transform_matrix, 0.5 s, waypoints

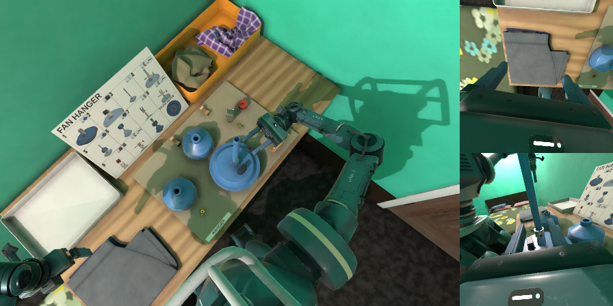R 377 -329 172, 3 100 4, 100 -3 3, 44. L 406 304 274, 0 0 -100, 0 -100 0, 110. Base. Camera 188 -74 1059, 23 -19 -95, -64 -77 0
right matrix: -0.032 0.999 0.033 0.377 -0.034 -0.034 0.999 -0.329 0.999 0.031 0.035 0.172; gripper: 0.044
left matrix: 1.000 0.001 0.000 0.406 0.001 -1.000 0.000 0.304 0.000 0.000 -1.000 0.274; gripper: 0.110
base: 0.000 0.000 0.000

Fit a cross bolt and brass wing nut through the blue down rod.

right matrix: -0.719 0.694 0.029 0.377 -0.007 -0.050 0.999 -0.329 0.695 0.718 0.041 0.172
